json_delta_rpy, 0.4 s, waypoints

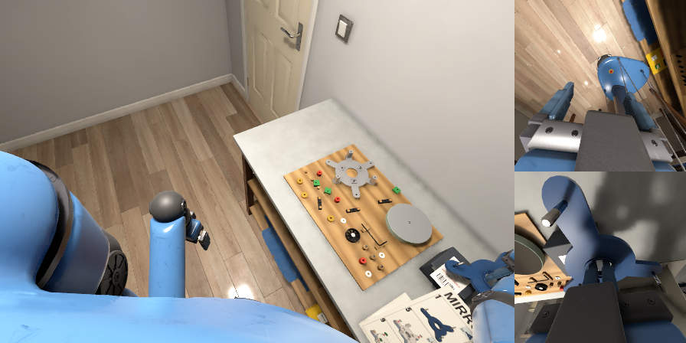R 430 -583 128, -21 20 -96, -69 -73 0, 11. L 264 285 156, 0 0 -100, 0 -100 0, 94. Base. Camera 98 19 881, 53 17 -83, 31 -95 0

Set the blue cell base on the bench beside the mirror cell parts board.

{"right": {"position": {"x": 0.6, "y": 1.4, "z": 4.8}, "rotation": {"roll": 0.0, "pitch": 0.1, "yaw": -0.6}, "grip": 0.28}, "left": {"position": {"x": 0.0, "y": 1.8, "z": 0.4}, "rotation": {"roll": -0.1, "pitch": 0.0, "yaw": 0.0}}, "base": {"forward": 6.7, "left": 8.1, "turn_left": -0.3}}
